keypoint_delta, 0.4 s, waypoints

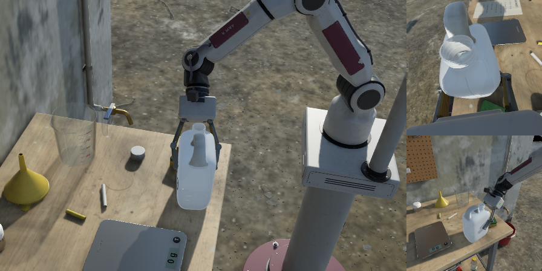R 66 940 1011, 4 67 -74, -100 0 -4, 90. Camera 1033, 6 64 77, 100 -9 0

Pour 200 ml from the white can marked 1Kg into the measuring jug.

R447459492492471480518494493
